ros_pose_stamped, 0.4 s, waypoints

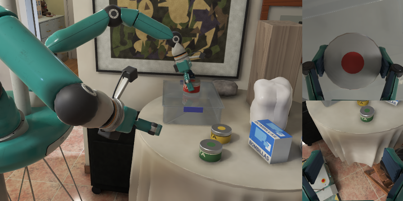R 538 -300 260, 35 79 -51, 90 -44 -7, 96. L 688 377 125, 42 -9 -90, -20 -98 0, 76. Camera 629 -918 573, -10 92 -38, 99 11 2
right_pose: {position: {x: 0.5378, y: -0.2999, z: 0.2597}, orientation: {x: -0.747, y: -0.445, z: -0.403, w: 0.286}}
right_gripper: {position: 0.0960}
left_pose: {position: {x: 0.6882, y: 0.3773, z: 0.1253}, orientation: {x: 0.970, y: -0.101, z: 0.220, w: 0.022}}
left_gripper: {position: 0.0758}

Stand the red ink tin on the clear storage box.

right_pose: {position: {x: 0.5376, y: -0.3000, z: 0.2598}, orientation: {x: -0.747, y: -0.445, z: -0.403, w: 0.286}}
left_pose: {position: {x: 0.6885, y: 0.3769, z: 0.1169}, orientation: {x: 0.970, y: -0.100, z: 0.220, w: 0.021}}
left_gripper: {position: 0.0959}
